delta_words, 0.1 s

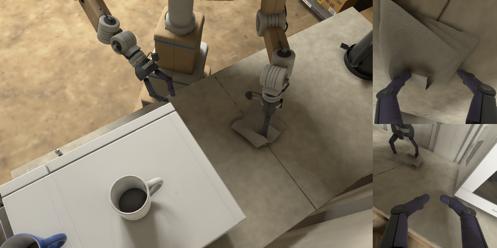R -17 875 532, 66 41 -63, -58 -26 -77, 21, tips 0 -19 146, 0 18 146. L 350 931 469, 22 96 -15, 37 6 93, 96, tips 0 56 146, 0 -57 146. Camera 1837, 5 90 44, 100 -5 0

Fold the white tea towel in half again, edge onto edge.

R right 0 open 1t500500500i500501500 L up 25 tipaway 0 close 3t500500500i500503501
